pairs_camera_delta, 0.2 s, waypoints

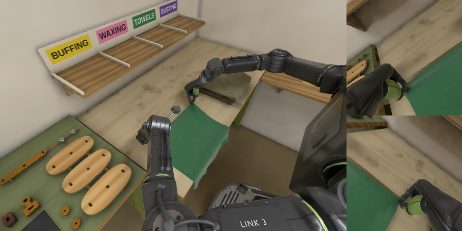R 98 -74 901, 5 81 59, -87 -26 42, 0, tips 12 42 124, 21 50 125, 6 45 63, -10 43 56, -22 42 51. L -77 112 723, 19 66 73, 74 39 -54, 0, tips 15 -38 125, 17 -50 125, 6 -45 63, -10 -43 56, -22 -42 51. Base. Camera 664, 0 -68 -73

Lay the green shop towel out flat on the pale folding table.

R: position x=-2 y=-1 z=+1 rotation rx=+0.1 ry=+0.2 rz=+0.0 thumb thumb_x=+4 thumb_y=+12 thumb_z=-4 index index_x=-2 index_y=-13 index_z=-6 | L: position x=-2 y=+0 z=+2 rotation rx=+0.0 ry=-0.1 rz=-0.1 thumb thumb_x=+1 thumb_y=-16 thumb_z=-5 index index_x=+2 index_y=+13 index_z=-5 middle middle_x=+0 middle_y=+1 middle_z=+1 ring ring_x=+0 ring_y=+0 ring_z=-1 little little_x=+1 little_y=+1 little_z=+0 | base forward=+0 left=+0 turn_left=+0.0
